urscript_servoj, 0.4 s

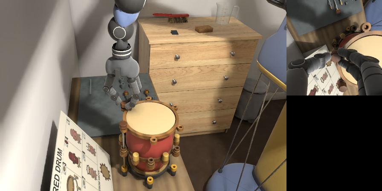R joints 109 17 -114 93 -71 18 12, 803 -1 273, 0 1 -100, -90 44 1, 16, tips 0 -19 176, 15 17 177, -15 21 178. Torso joints 738. Base. Camera 889 672 782, -19 -79 -58, -98 21 3
servoj([1.9091, 0.2887, -1.9870, 1.6185, -1.2355, 0.3085, 0.2013])
rq_move(229)
set_thumb([0.000, -0.019, 0.176])
set_index([0.015, 0.017, 0.177])
set_middle([-0.015, 0.021, 0.178])
set_torso([0.738])
set_base([0.000, 0.000, 0.0000])

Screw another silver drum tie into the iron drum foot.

servoj([1.8489, 0.3138, -1.8906, 1.6164, -1.3188, 0.2507, 0.9754])
rq_move(254)
set_thumb([0.000, -0.010, 0.172])
set_index([0.015, 0.012, 0.175])
set_middle([-0.015, 0.010, 0.174])
set_base([0.000, 0.000, 0.0001])
